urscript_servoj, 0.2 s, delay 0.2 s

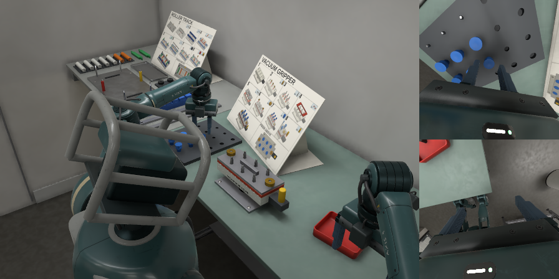R joints 125 59 -88 104 -63 115 -128, 376 -282 200, 0 0 -100, 0 -100 0, 110. L joints 107 59 -97 61 -86 100 -133, 517 495 67, 1 0 -100, 72 -70 1, 41. Torso joints 255. Base. Camera -160 -534 821, 48 69 -54, 82 -57 -1
servoj([2.1760, 1.0211, -1.5384, 1.8185, -1.0969, 2.0072, -2.2316]) # right
rq_move(0) # right
servoj([1.8659, 1.0279, -1.7005, 1.0574, -1.4945, 1.7459, -2.3172]) # left
rq_move(159) # left
set_torso([0.255])
set_base([0.000, 0.000, 0.0000])

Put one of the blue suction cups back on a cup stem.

servoj([1.8592, 1.0349, -1.7012, 1.0714, -1.4980, 1.7336, -2.3080]) # left
